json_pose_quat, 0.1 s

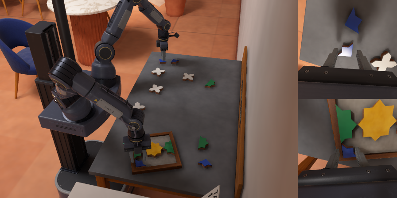R 443 -331 49, 0 0 -100, 90 44 0, 41. L 306 545 47, 0 0 -100, 37 -93 0, 48. Base. Camera 783 -1139 1044, -26 75 -61, 95 31 -3
{"right": {"position": [0.443, -0.331, 0.049], "rotation": [0.001, -0.529, -0.849, -0.001], "gripper": 0.041}, "left": {"position": [0.306, 0.545, 0.047], "rotation": [0.001, -0.982, -0.187, 0.002], "gripper": 0.048}, "base": [0.000, 0.000, 0.000]}

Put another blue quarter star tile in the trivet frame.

{"right": {"position": [0.440, -0.337, 0.060], "rotation": [0.001, -0.547, -0.837, -0.001], "gripper": 0.060}}
